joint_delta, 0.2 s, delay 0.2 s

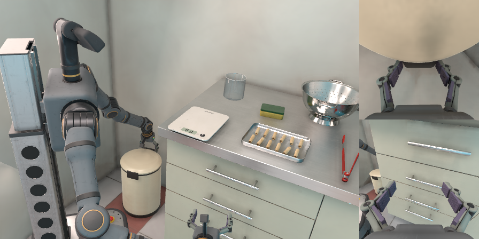R joints -5 57 68 149 -78 67, 481 -389 720, 49 87 -7, 87 -48 13, 106. L joints 22 29 27 22 -42 33, 438 560 357, 15 23 -96, -84 54 0, 81. Torso joints 485. Camera 123 -1144 1543, 25 84 -49, 96 -26 5

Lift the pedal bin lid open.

R501499500499500500500 L497499503496501504487
